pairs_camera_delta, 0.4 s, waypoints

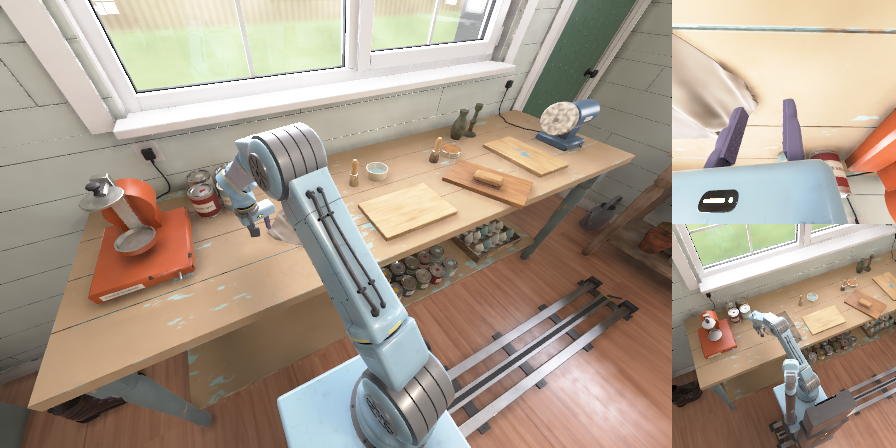R -256 26 790, 1 72 70, -77 45 -45, 43. Base. Camera 1526, 0 -71 -70

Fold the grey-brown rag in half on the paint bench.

position x=+13 y=+9 z=+65 rotation rx=+0.5 ry=+2.1 rz=+2.0 | base forward=+0 left=+0 turn_left=+0.0
